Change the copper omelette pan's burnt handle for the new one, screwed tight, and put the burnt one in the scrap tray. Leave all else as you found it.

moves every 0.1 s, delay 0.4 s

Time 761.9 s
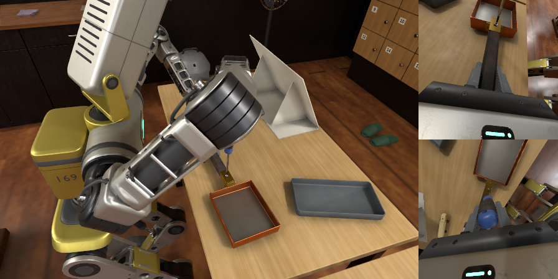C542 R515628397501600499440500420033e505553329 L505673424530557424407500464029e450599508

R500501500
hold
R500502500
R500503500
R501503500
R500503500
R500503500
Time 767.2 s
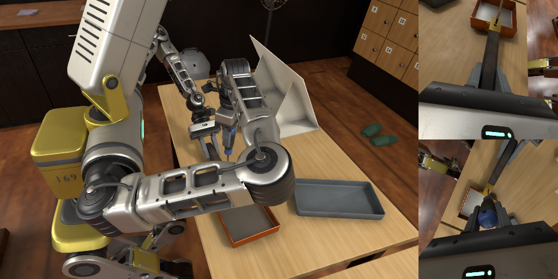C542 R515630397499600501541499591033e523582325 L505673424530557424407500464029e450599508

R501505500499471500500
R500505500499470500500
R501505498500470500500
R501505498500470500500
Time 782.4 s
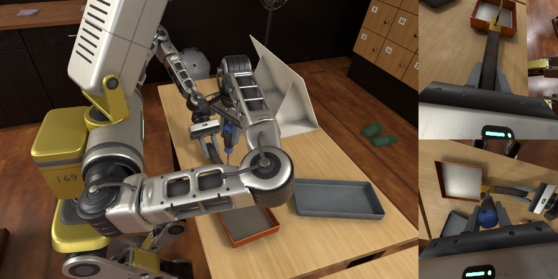C542 R515628397499600499433500575033e525586327 L505673424530557424407500464029e450599508

R500499501500545500500e495488497
R500500500500546500500
R500500500500546500500
R500499499501545500500
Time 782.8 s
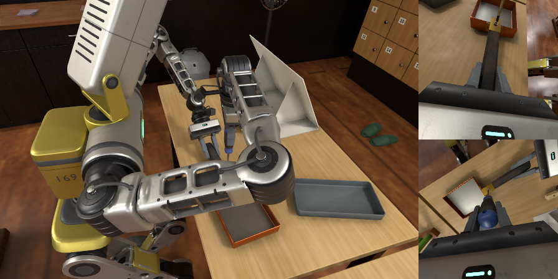C542 R515628397499600500494500600033e523582326 L505673424530557424407500464029e450599508

R500499500500545500500
R500499500500546500500
R500500500500546500500
R501500500500546500500
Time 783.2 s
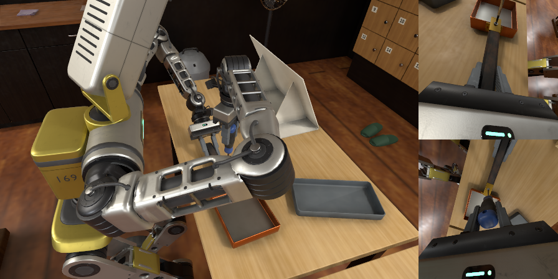C542 R515628397499600501565500576033e521577325 L505673424530557424407500464029e450599508

R500500500500545500500
R500500500500545500500
R500500500500546500500
R500500500500546500500
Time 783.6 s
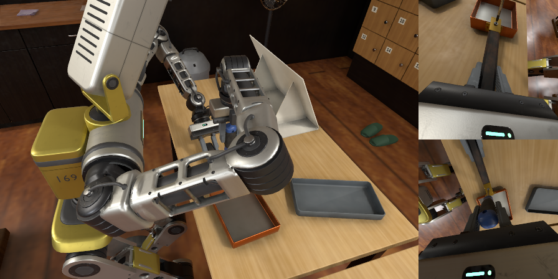C542 R515628397500600502598500518033e519573324 L505673424530557424407500464029e450599508

R500499499500545500500
R500499499500545500500
R500500500500546500500e489484503
R500500500500546500500
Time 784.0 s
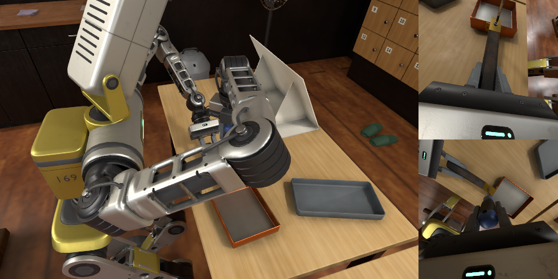C542 R515628397501600501587500452033e517569324 L505673424530557424407500464029e450599508

R500499500500545500500
R500499500500545500500
R500500499500546500500
R500500500500546500500
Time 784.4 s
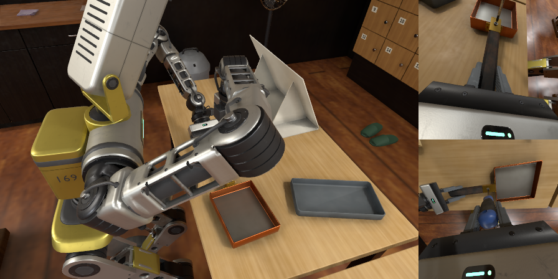C542 R516628397501600501537500407033e513563325 L505673424530557424407500464029e450599508

R499500500500545500500
R500499500500535500500
R500499500500517500500
hold
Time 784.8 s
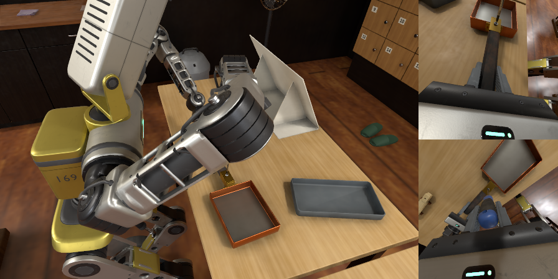C542 R516628397501600500470500405033e508557327 L505673424530557424407500464029e450599508

R500500500500500500500
R500500500500500500500
hold
hold
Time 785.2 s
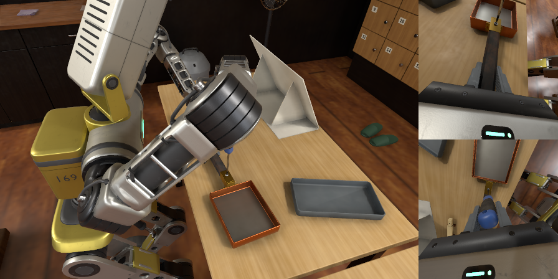C542 R515628397501600499429500430033e505553329 L505673424530557424407500464029e450599508

hold
hold
hold
R500499501
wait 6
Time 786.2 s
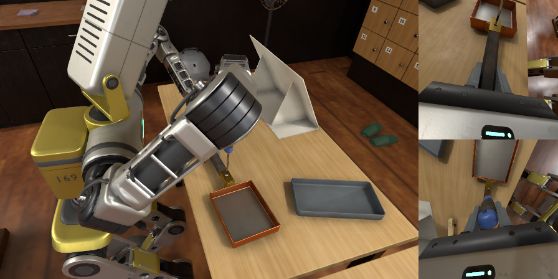C542 R515628397501600499429500430033e505553329 L505673424530557424407500464029e450599508

R500501500
R500502500
R500502500
R500502500
R500503500
R500503500
R500503500
hold
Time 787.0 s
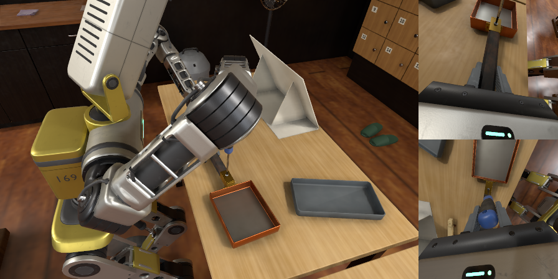C542 R515629397501600499429500430033e505553329 L505673424530557424407500464029e450599508

hold
hold
hold
hold
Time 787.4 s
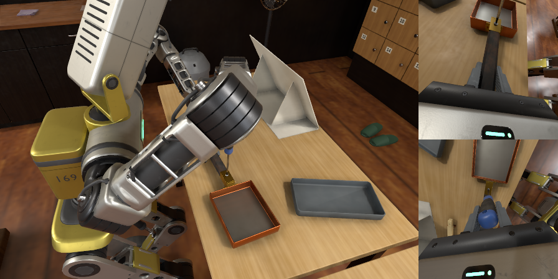C542 R515629397501600499429500430033e505554329 L505673424530557424407500464029e450599508

hold
R500503500
R500504500
R500505500
R500505500500494500500
R500505500500482500500
R500505500500474500500
R501505500500471501500
R501505499500470501500
R500505499500470500500
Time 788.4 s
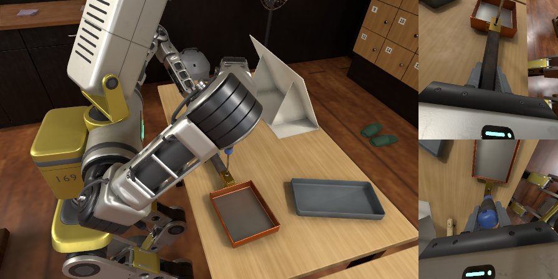C542 R515629397501600499431500428033e505554329 L505673424530557424407500464029e450599508

R500505499500471500500
R500505499500471500500
R500505499500470500500
R500505499500470500500
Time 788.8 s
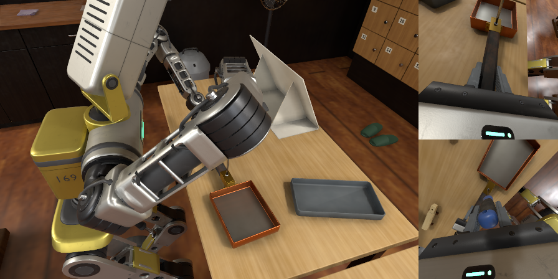C542 R516629397501600499465500406033e509558328 L505673424530557424407500464029e450599508

R501505499500471501500
R501505499500471501500
R500505501499470500500
R500505501499470500500
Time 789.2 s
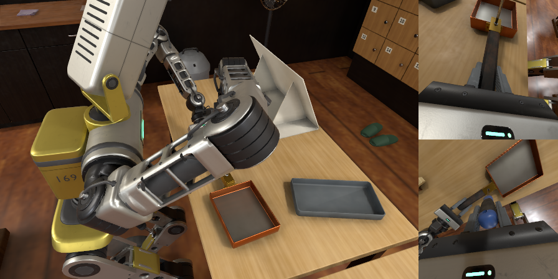C542 R515629397502600500508500400033e512561326 L505673424530557424407500464029e450599508

R500505499500470500500
R500505498501470500500
R500505499500471500500
R500505500499471500500
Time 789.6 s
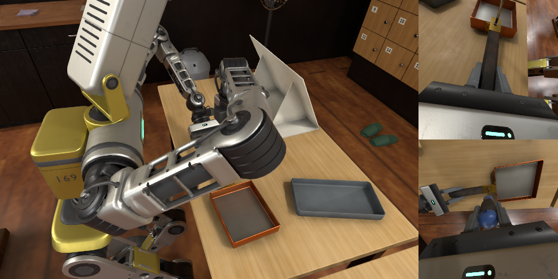C542 R516629397501600501549500413033e515566325 L505673424530557424407500464029e450599508

R500505500499470500500
R500505499500470500500
R501505499500471501500
R501505499500471501500
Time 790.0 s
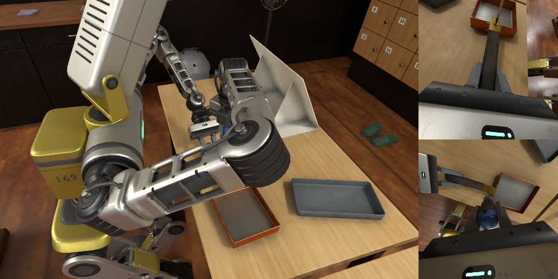C542 R515629397501600502581500442033e517569324 L505673424530557424407500464029e450599508

R500505499500470500500
R500505499500470500500
R500505500499470500500
R500505500499471500500
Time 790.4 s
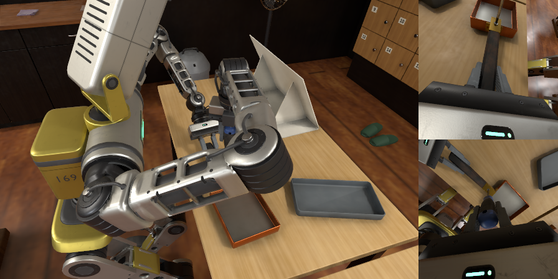C542 R515629397500600502598500481033e520573324 L505673424530557424407500464029e450599508

R500505499500471500500
R500505499500470500500
R500505499500470500500
R500505500499470500500
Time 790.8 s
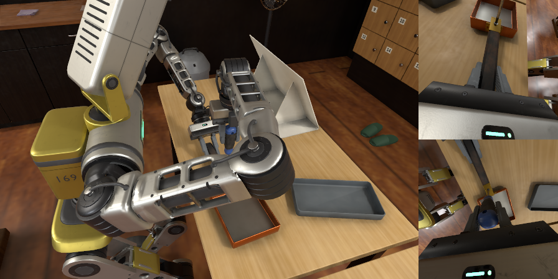C542 R515629397500600502597500525033e521577324 L505673424530557424407500464029e450599508

R500505500499471500500
R500505499500471500500
R500505499500470500500
R500505500499470500500
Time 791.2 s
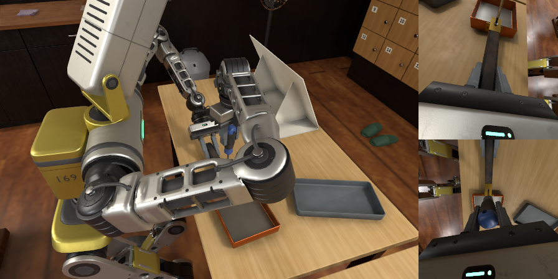C542 R515629397500600502578499563033e523580325 L505673424530557424407500464029e450599508

R500505500499471500500
R502505499500471501500
R502505499500470501500
R500505499500470500500
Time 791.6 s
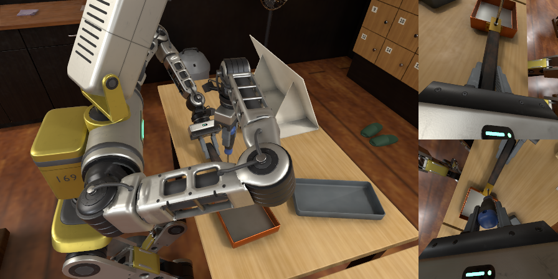C542 R515629397499600501544499590033e524583325 L505673424530557424407500464029e450599508

R499505501499470499500
R500505501499471500500
R502505499500471501500
R501505499500470501500
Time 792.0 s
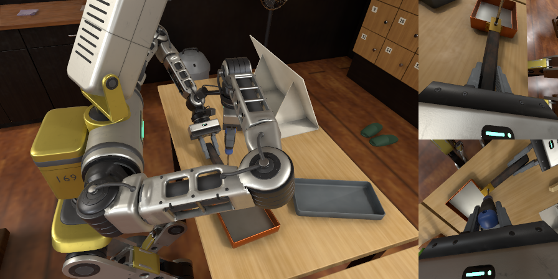C542 R515629397498600501502499600033e525586326 L505673424530557424407500464029e450599508

R500505499500470500500
R500505499500471500500
R500502499500478500500
R500499499500491500500
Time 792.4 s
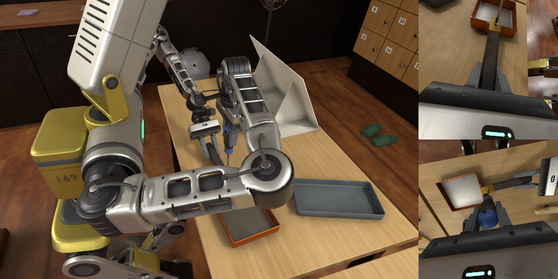C542 R515629397499600500460500592033e525589327 L505673424530557424407500464029e450599508

R500498501499501500500
R500498501499504500500
R500499499500503500500
R500499499
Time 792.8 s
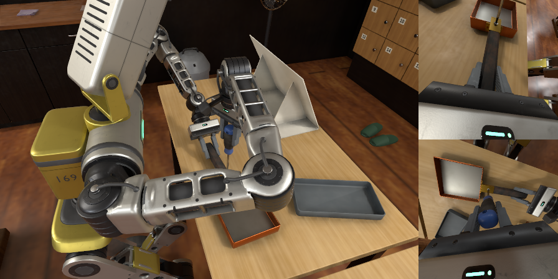C542 R515629397499600500428499569033e526591327 L505673424530557424407500464029e450599508

R500498500500501500500
R500497501
hold
hold
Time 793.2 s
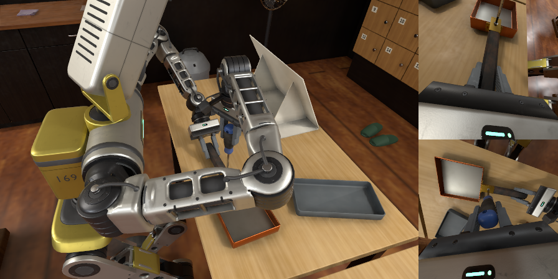C542 R515629397499600499430500571033e526590328 L505673424530557424407500464029e450599508

hold
R500495500e504521508
R499490500
R501489498501502501500e499497500
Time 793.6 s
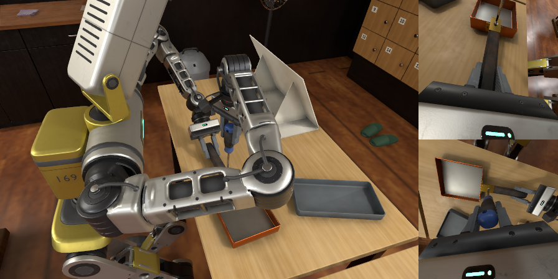C542 R515628397499600499430500572033e526590328 L505673424530557424407500464029e450599508

R502488499501504502500e497485493
R504492498503509505500e498488489
R505495498504513507500
R504497496505515507500
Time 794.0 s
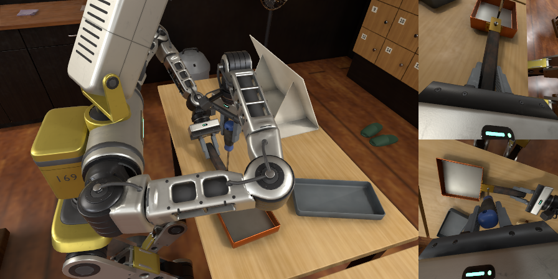C542 R515625397499600499430500572033e527595330 L505673424530557424407500464029e450599508

R504498494506516507500
R505498495505516508500
R505498496505515508500
R506499495505515508500
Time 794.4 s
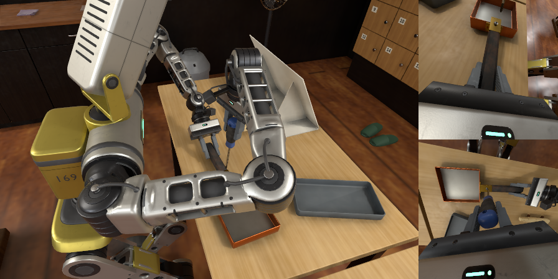C542 R517622396491600505442491581033e526591326 L505673424530557424407500464029e450599508

R506500494505515508500
R506500494505515508500
R504499495505515507500
R503499494505515507500
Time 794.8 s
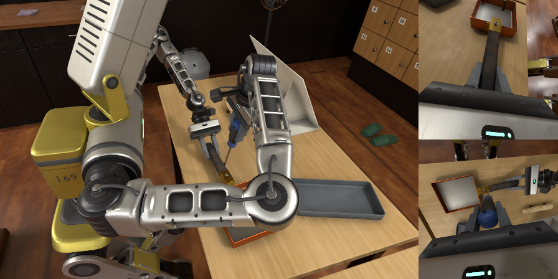C542 R519621394483597516464479591033e526594319 L505673424530557424407500464029e450599508

R505500494505515508500
R505501492506516508500
R505501492506516508500
R505501493505515508500
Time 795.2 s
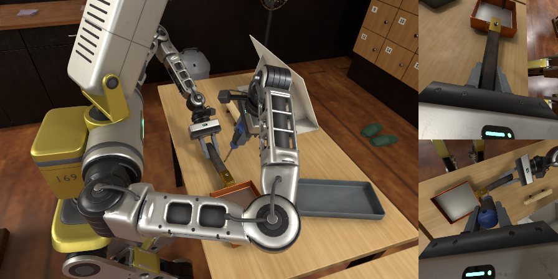C542 R521621392477594526486470594033e525598311 L505673424530557424407500464029e450599508

R505501493505515508500e492505480
R504501493505515507500
R504501493505515507500
R504501495505515508500
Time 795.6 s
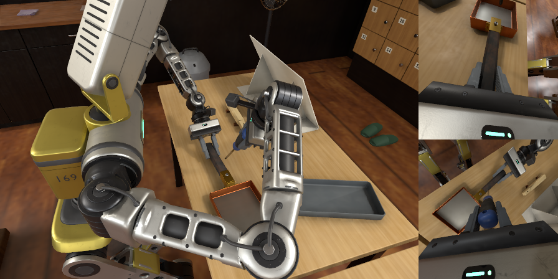C542 R523622388474587542515461591033e523602302 L505673424530557424407500464029e450599508

R504501494505515508500
R504502492506515508500
R505502493506515508500
R505502494505515508500
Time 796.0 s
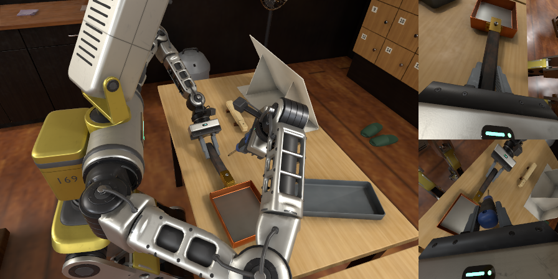C542 R525622385476581554540458582033e520605293 L505673424530557424407500464029e450599508

R503502494505515507500
R503502494505516507500
R504502494505516508500
R504502494505515508500
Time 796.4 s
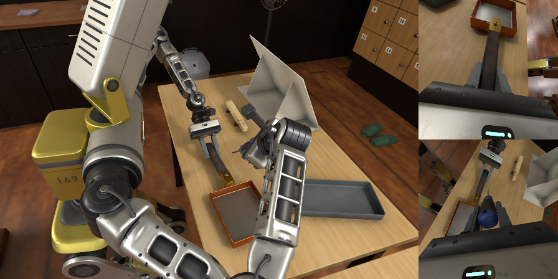C542 R527623383480573565562458566033e515609285 L505673424530557424407500464029e450599508

R504502494505515508500
R505502495505515508500
R505503494506515508500e484499485
R503502494506515507500
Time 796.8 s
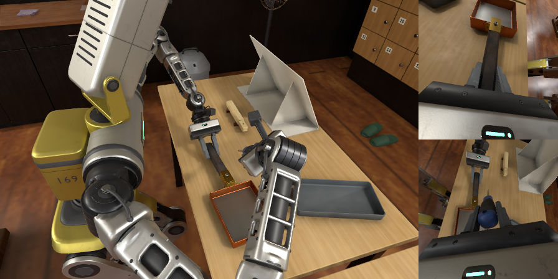C542 R529624380489566574580462546033e509611277 L505673424530557424407500464029e450599508

R503500495505515507500
R505502496505515508500
R505502496505515508500
R505501495505515508500
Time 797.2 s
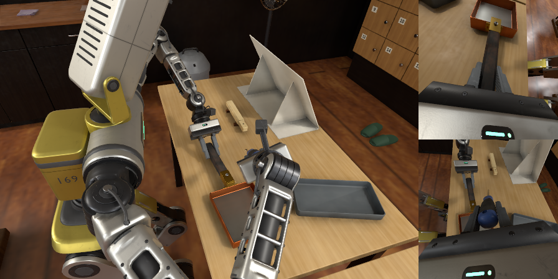C542 R531625377499559581592469524033e502612271 L505673424530557424407500464029e450599508

R505501496505515508500
R504503496506516507500
R504502497506516507500
R505501497505515508500
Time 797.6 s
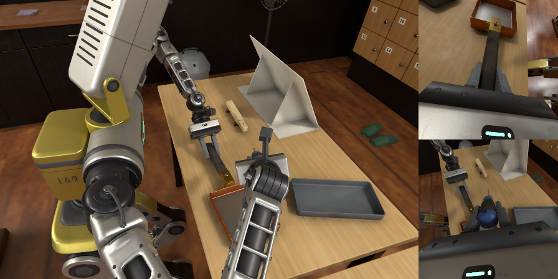C542 R533626376512553584598479500033e497612266 L505673424530557424407500464029e450599508

R506501497505514508500
R504500498504512506500
R503500499503508504500
hold
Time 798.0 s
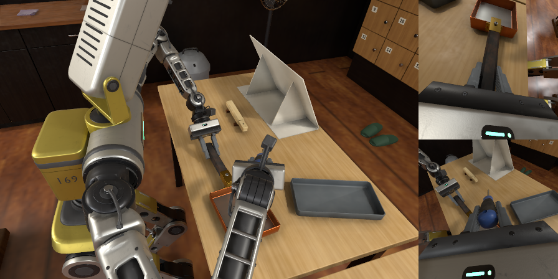C542 R534626374524549584597489478033e492611263 L505673424530557424407500464029e450599508

hold
hold
R500504499501500500500
R500510498503500500500
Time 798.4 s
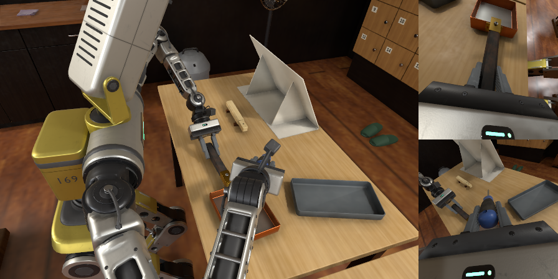C542 R536627373534546582592500461033e490611262 L505673424530557424407500464029e450599508

R499516497505500500500
R499518495506500500500
R498518494506501500500
R499518493506501500500
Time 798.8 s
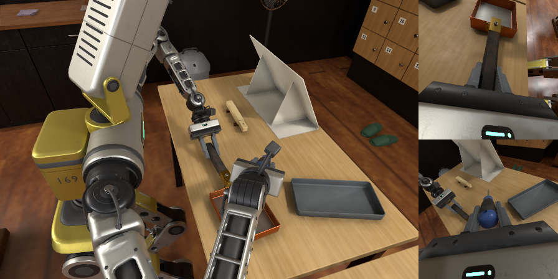C542 R536627373534546582592501461033e490611262 L505673424530557424407500464029e450599508

R498518492506502500500
R498518490506503499500
R497517489506503499500
R498516488506503499500
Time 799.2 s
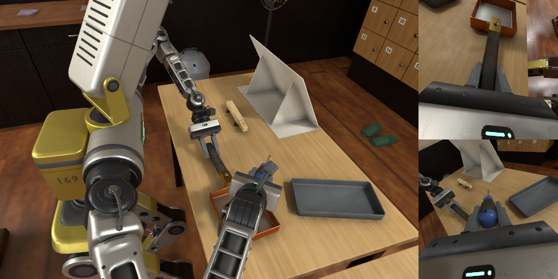C542 R536636371535538585592504461033e485613260 L505673424530557424407500464029e450599508

R498515487505504499500
R496515486505505498500
R493516485506506498500
R493516483506506498500
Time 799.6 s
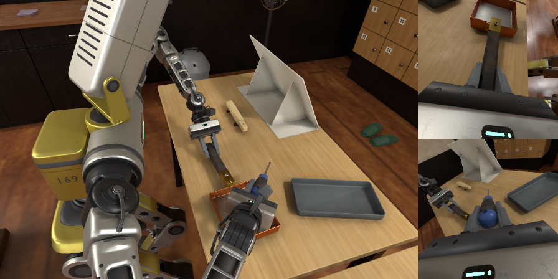C542 R535643366539530587590507457033e479614257 L505673424530557424407500464029e450599508

R494514482505506498500
R495512481504507498500
R494511479503508498500
R493511478503509498500
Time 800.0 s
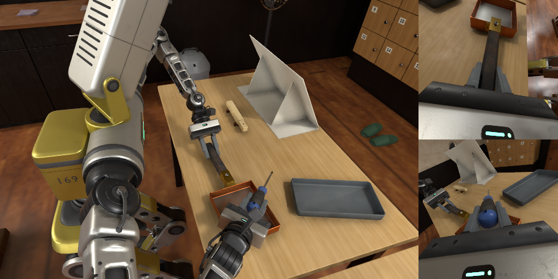C542 R533650360547522586586508450033e473613255 L505673424530557424407500464029e450599508

R491510478502510497500
R491510477502510497500
R491509476501510497500
R491510473501510497500
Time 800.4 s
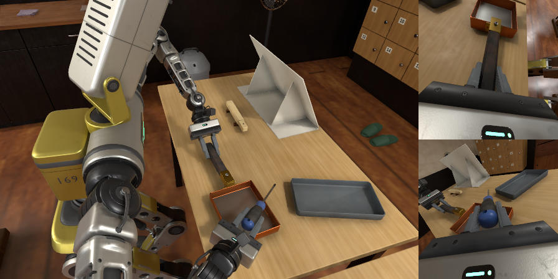C542 R530655351557515581581508442033e468610254 L505673424530557424407500464029e450599508

R489508473500511497500
R487507473500512497500
R487505472499512497500
R486506472498512497500
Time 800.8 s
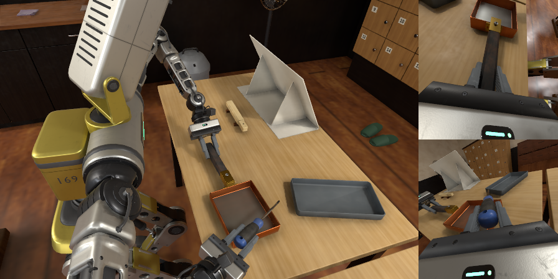C542 R526659341569511571571506430033e464607253 L505673424530557424407500464029e450599508

R487507477498510498500
R489510483499507498500
R493513489
R495515496500501500500
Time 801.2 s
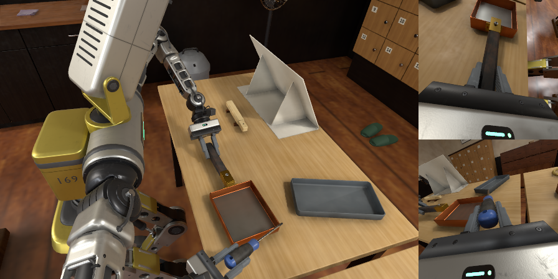C542 R521662329581508558558503419033e461603253 L505673424530557424407500464029e450599508

R496515499
R497514499
R499511499
R500508500
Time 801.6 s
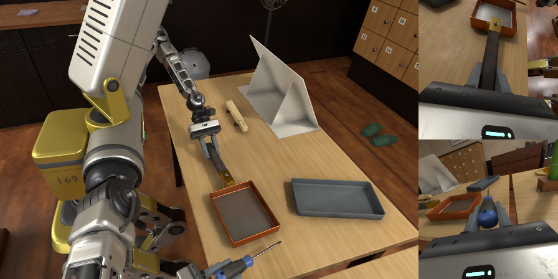C542 R516667322586507551551500414033e461604253 L505673424530557424407500464029e450599508

hold
hold
hold
R501500501
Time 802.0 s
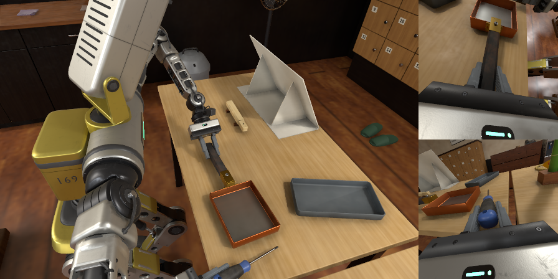C542 R515673322586507550550500414033e464609253 L505673424530557424407500464029e450599508

R502502502500500499500
R504503503
R504505502501500499500
R504505502
R503504502
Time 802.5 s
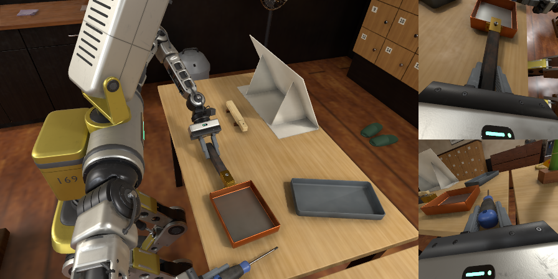C542 R515673322586507550550500414033e465610253 L505673424530557424407500464029e450599508

R502503501
R500503500
R500503500
R500503500
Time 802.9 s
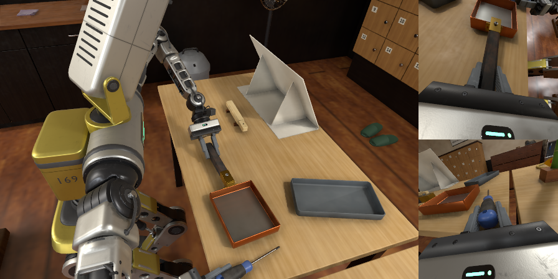C542 R517675323586506550551500414033e467613254 L505673424530557424407500464029e450599508

R500502500
R500503500
R500500500
hold
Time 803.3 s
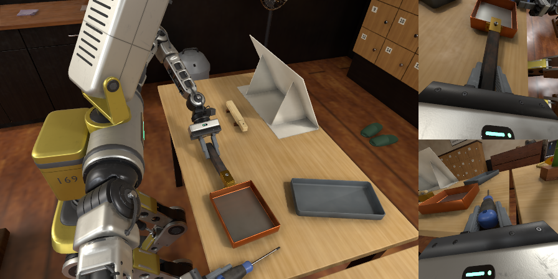C542 R518677323586506550551500414033e467614254 L505673424530557424407500464029e450599508

hold
hold
hold
hold
